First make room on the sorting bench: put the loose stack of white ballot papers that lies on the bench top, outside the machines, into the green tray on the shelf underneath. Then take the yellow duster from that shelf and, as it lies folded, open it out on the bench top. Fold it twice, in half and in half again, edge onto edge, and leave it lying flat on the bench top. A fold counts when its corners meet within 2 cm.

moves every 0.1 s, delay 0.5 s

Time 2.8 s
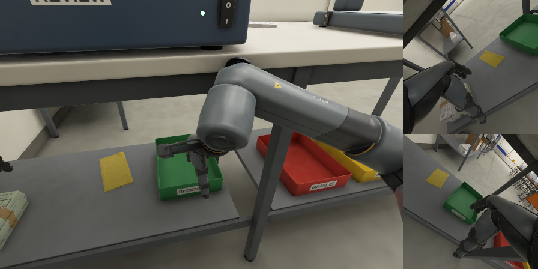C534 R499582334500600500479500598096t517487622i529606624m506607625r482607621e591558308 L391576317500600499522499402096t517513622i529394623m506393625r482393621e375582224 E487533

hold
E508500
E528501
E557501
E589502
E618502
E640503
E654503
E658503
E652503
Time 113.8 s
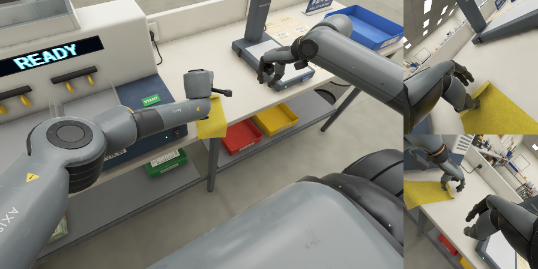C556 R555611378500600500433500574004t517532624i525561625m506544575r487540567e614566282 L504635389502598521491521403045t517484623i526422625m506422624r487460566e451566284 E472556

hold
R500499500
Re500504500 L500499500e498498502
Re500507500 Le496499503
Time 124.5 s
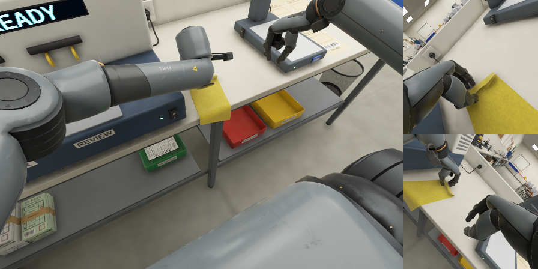C556 R555589378500600500433500574004t517532624i525561625m506544575r487540567e614560285 L495613385499600505514505401021t517472623i525434624m506434624r487459566e444547287 E472556

L500500499t500496499m500502499r500500499
Lt501490497i500506499m500505498r500500497
Lt502484495i499509497m500508497
Lr500500497
Li500505499m500505499r500500497
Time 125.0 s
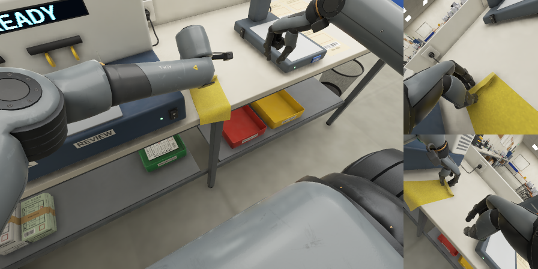C556 R555589378500600500433500574004t517532624i525561625m506544575r487540567e614560285 L495613385499600504514504401018t517470623i525436624m506435624r487459566e444547287 E472556

Lt500497500i500503500
Lt500501501i500502500m500500501r500500497
Lt499502501i500501500
Lt499504502m500499502r500499497
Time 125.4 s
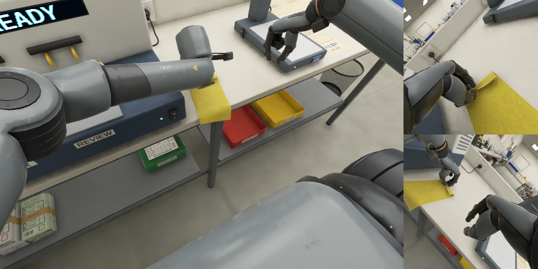C556 R555589378500600500433500574004t517532624i525561625m506544575r487540567e614560285 L495613385499600504514504401001t518459620i525442623m506441622r487459564e444547287 E472556

Lt499504502i500499501m500498502
Lt500504501r500499500
Lt500503501r500500502
Lr500500503
Lt500507502i500495501m500495501r500502507
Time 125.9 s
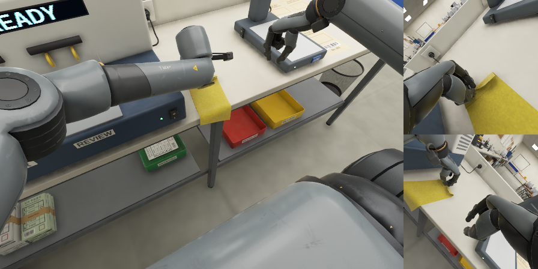C556 R555589378500600500433500574004t517532624i525561625m506544575r487540567e614560285 L495613385499600504514504401000t518458621i524443623m506444622r487459560e444547287 E472556

Lt500507501r500501507
Lt500508501
hold
Lt499504501
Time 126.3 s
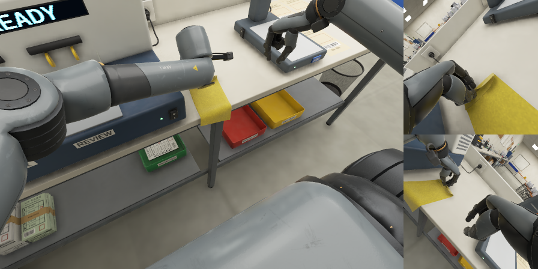C556 R555589378500600500433500574004t517532624i525561625m506544575r487540567e614560285 L495613385499600504514504401003t517462622i524442624m506443624r487458559e444547287 E472556

hold
Lt499502500
hold
Lt500501500
